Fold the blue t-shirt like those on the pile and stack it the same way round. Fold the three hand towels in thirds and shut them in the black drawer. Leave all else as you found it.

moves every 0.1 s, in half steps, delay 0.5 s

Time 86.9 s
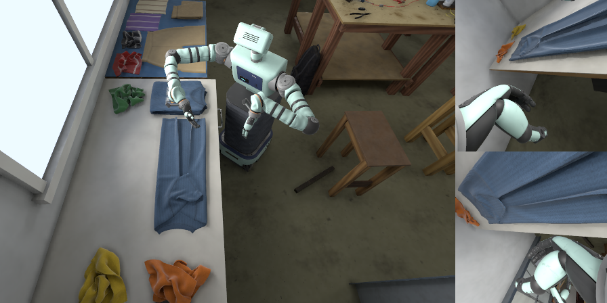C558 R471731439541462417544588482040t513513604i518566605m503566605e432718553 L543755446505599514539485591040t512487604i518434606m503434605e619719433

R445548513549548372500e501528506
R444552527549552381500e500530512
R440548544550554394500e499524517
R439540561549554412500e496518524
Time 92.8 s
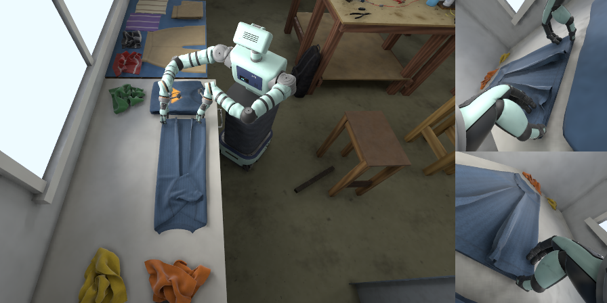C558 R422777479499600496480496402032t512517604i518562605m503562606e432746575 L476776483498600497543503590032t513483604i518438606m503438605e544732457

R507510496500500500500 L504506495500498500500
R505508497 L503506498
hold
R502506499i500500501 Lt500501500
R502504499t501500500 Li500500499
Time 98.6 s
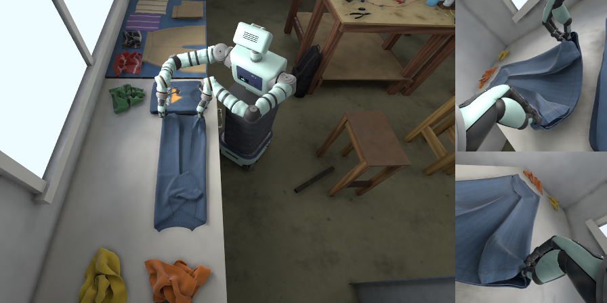C558 R423763475500600505480505402000t512532604i518544605m504541604e431737566 L476762478500600506543494590000t508460602i516472599m502455605e547723452

R499486498503500501500 L505486497
R495474496 L506476494503500501500e504500495
R493468492503500501500 L506470494e504498495
R494466490503498501500 L505468492503500501500
R493462488503500501500 L504464491
R493462488503500501500 L505464492503500501500
R494462487504500502500 L506464491503500501500
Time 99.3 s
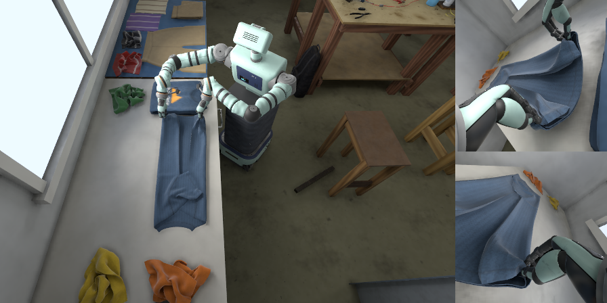C558 R423762475500600506480506402000t512532604i518544605m504541604e431736565 L476761477500600506543494590000t508460602i516472599m502455605e547722452

R494462487505500501500 L505462490503500501500
R496460486 L504462488504500500500
R498462485504500502500 L505464485504500500500
R498462485505500501500 L505464485504500500500
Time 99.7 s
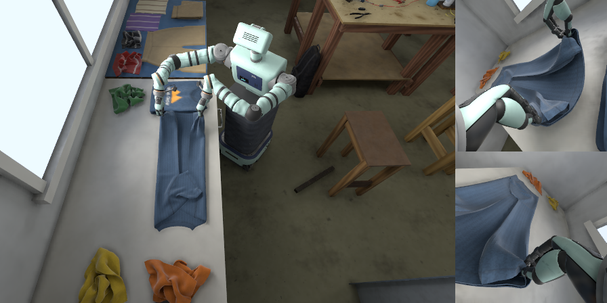C558 R421755472500600508481508402000t512532604i518544605m504541604e431732561 L477754476500600509543492590000t508460602i516472599m502455605e548719451

R501462486505500501500 L504464484505500501500e505498497
R502466485504500502500 L505466485e505500497
R501468486503500501500 L505468485503500501500
R501468486503500501500 L505470485504500500500
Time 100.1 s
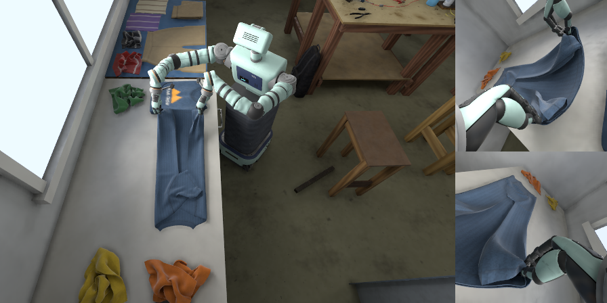C558 R419747469500599511481511403000t512532604i518544605m504541604e432727555 L477747473500599511543490590000t508460602i516472599m502455605e550714450

R502470487504500502500 L504472488
R505482492 L503482493501500502500
hold
L504496502
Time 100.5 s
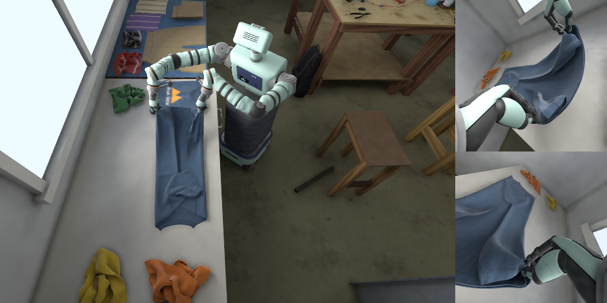C558 R418739465499599516481515403000t512532604i518544605m504541604e434721546 L478739469499599515543487589000t508459602i516472599m502455605e552711449

R501496502
hold
hold
hold
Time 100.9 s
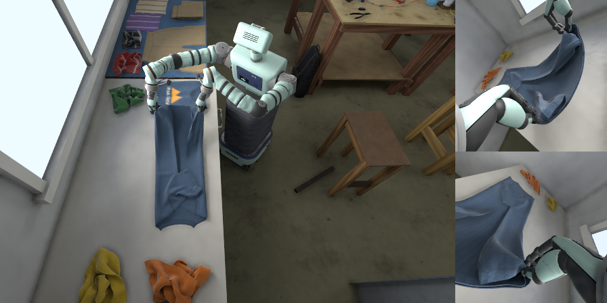C558 R418735463499598518481517403000t512532604i518544605m504541604e436718543 L478735467499598517543485589000t508459602i516472599m502454605e552709448

R504496502
hold
B501501500
B506504500
B512510500
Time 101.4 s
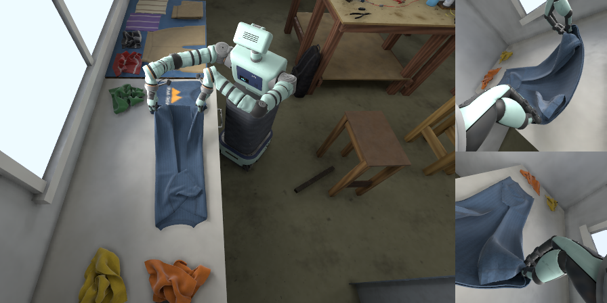C558 R418735463498598518481517403000t512532604i518544605m504541604e436718543 L478735467499598517543485589000t507459602i516472599m502454605e553709448

R504500495502500499500 B519516500
B526521500
R504496495 B532525501
B537530501
B542534500
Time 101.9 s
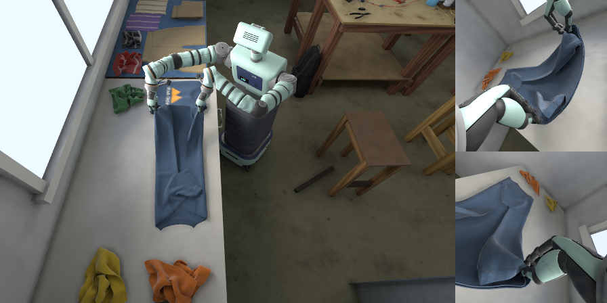C558 R418735461498598517481517403000t512532604i518544605m504541604e436718539 L478734465499599517543485589000t507459602i516472599m502454605e553709445

B546537500
B549539501
B552542501
B554543501
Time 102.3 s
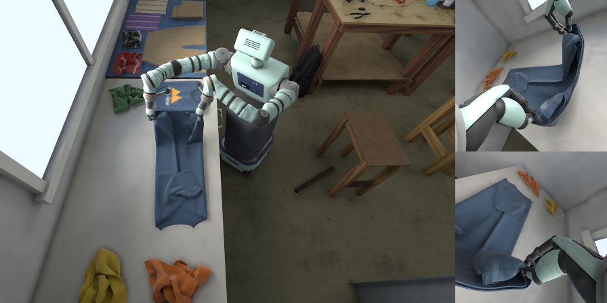C558 R419735442499598518481518403000t512532604i518544605m504541604e437718521 L479735446499598517542485589000t507459602i516472599m502454605e554710427

B554543501
B554543501
B552542500
R504496502 B550540500
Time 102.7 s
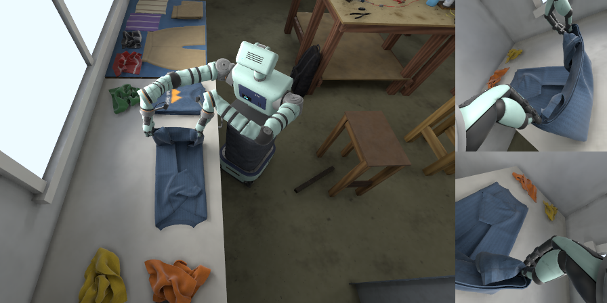C558 R421735418499598518481517403000t512532604i518544605m504541604e438718501 L481735423499598517542485589000t507459602i516472599m502454605e555709407

B547538501
B543535501
B538530500
B533526500
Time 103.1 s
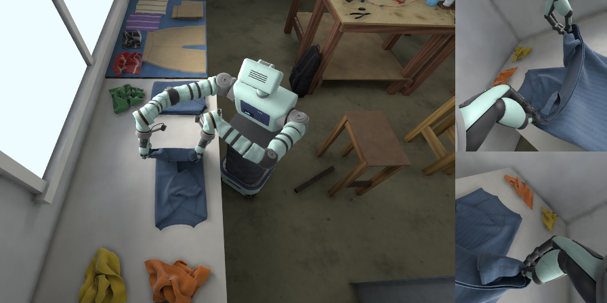C558 R423735387499598518481518403000t512532604i518544605m504541604e440718471 L483735392499598517542485589000t507459602i516472599m502454605e557709377

B527522501
B521517500
B514511500
B507506500
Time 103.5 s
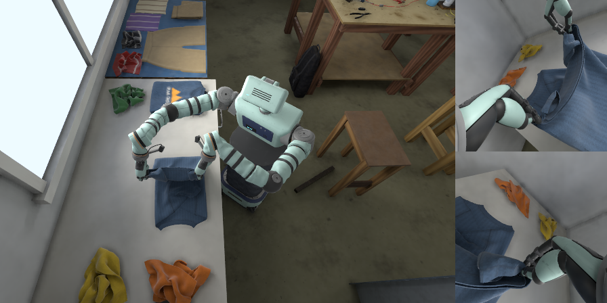C558 R425735359499598518481518403000t512532604i518544605m504541604e442718439 L485735363499598518542485589000t507459602i516472599m502454605e559709345

hold
hold
hold
hold
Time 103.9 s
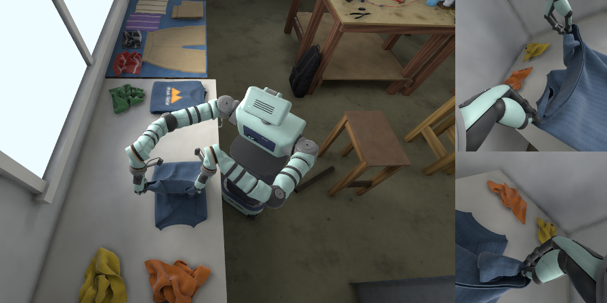C558 R425735347499598518481518403000t512532604i518544605m504541604e443718428 L485735352499598518542485589000t507459602i516472599m502454605e560709335

hold
hold
hold
L504496502
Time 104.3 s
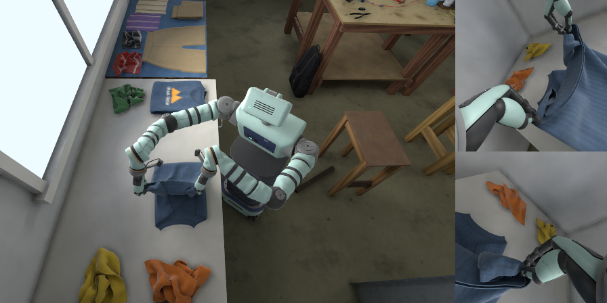C558 R426735347499598518482517403000t512532604i518544605m504541604e443718426 L486735351499599517542485589000t507459602i516472599m502454605e560709332

hold
hold
hold
R505506492 L505504492503500501500
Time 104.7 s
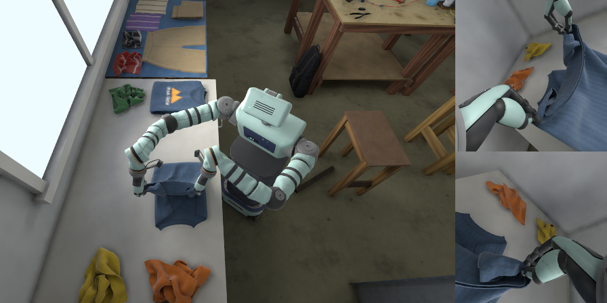C558 R425735346499598518482518403000t512532604i518544605m504541604e443718426 L485735351499598517542485589000t507459602i516472599m502454605e560709332

R505516485503500501500 L507514484504500500500
R506520483 L506520478505500501500
R508520481503500501500 L505522478505500501500
R508522481 L507524480505500501500
R508524481503502501500 L507524480507500500500
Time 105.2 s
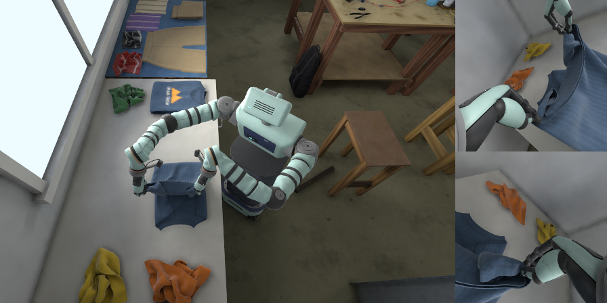C558 R425735346499598518482518403000t512532604i518544605m504541604e443718426 L485735351499598517542485589000t507459602i516472599m502454605e560709332

R510526482 L504524479507500500500t508475484
R509526483503500501500 L504528479507502500500
R509528483504500502500 L505530481507502503500
R509528480504502502500 L503530482507500503500e508544498
